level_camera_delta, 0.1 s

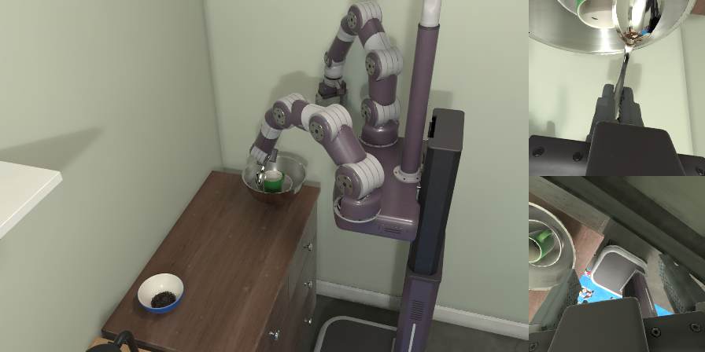R 206 1006 1785, -4 100 8, 92 0 40, 94. L -49 1105 1643, 6 59 80, -96 -19 21, 10. Camera 1349, -3 59 81, 100 5 0

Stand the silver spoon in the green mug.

R500500500 L510487546510491486490
